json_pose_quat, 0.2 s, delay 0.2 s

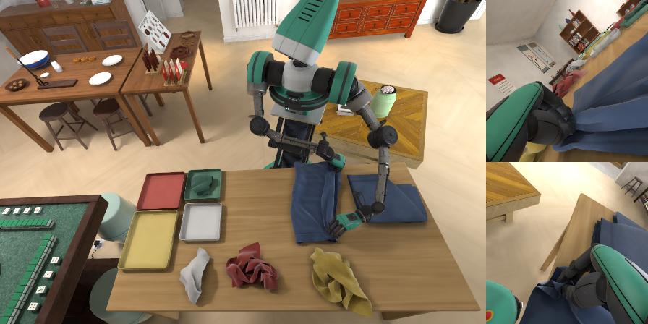R 190 273 31, -14 -10 -98, -32 95 -5, 0, tips 11 43 123, 22 52 126, 4 55 127, -13 51 122, -29 54 110. L 564 336 32, 45 -38 -81, -48 66 -57, 0, tips 14 -41 124, 20 -54 126, 2 -51 126, -13 -51 122, -29 -54 110. Base. Camera 1063 233 1108, -53 -32 -79, -41 91 -9
{"right": {"position": [0.190, 0.273, 0.031], "rotation": [0.079, 0.161, -0.983, 0.039], "gripper": 0.000, "thumb": [0.011, 0.043, 0.123], "index": [0.022, 0.052, 0.126], "middle": [0.004, 0.055, 0.127], "ring": [-0.013, 0.051, 0.122], "little": [-0.029, 0.054, 0.110]}, "left": {"position": [0.564, 0.336, 0.032], "rotation": [0.156, -0.314, 0.899, -0.264], "gripper": 0.000, "thumb": [0.014, -0.041, 0.124], "index": [0.020, -0.054, 0.126], "middle": [0.002, -0.051, 0.126], "ring": [-0.013, -0.051, 0.122], "little": [-0.029, -0.054, 0.110]}, "base": [0.000, 0.000, 0.000]}

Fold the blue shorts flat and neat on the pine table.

{"right": {"position": [0.190, 0.274, 0.030], "gripper": 0.030, "thumb": [0.015, 0.025, 0.124], "index": [0.021, 0.069, 0.125], "middle": [0.004, 0.069, 0.125], "ring": [-0.012, 0.068, 0.122], "little": [-0.028, 0.069, 0.109]}, "left": {"gripper": 0.030, "thumb": [0.015, -0.025, 0.124], "index": [0.021, -0.069, 0.125], "middle": [0.005, -0.069, 0.124], "ring": [-0.013, -0.068, 0.122], "little": [-0.028, -0.069, 0.109]}}
